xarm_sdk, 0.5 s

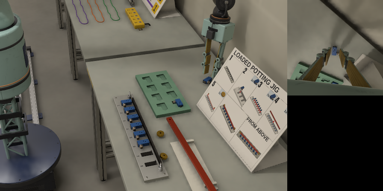R 955 -391 907, -11 -13 -99, 46 -89 6, 39. Base. Camera 179 -1823 1957, 24 76 -60, 96 -29 2
arm.set_servo_cartesian([955.2, -391.2, 907.0, 176.2, 8.9, 26.9])
arm.set_gripper_position(186)
base.move(0.0, 0.0, 0.0)

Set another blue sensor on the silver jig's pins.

arm.set_servo_cartesian([954.7, -391.0, 885.2, 176.2, 8.8, 26.9])
base.move(0.0, 0.1, 0.0)
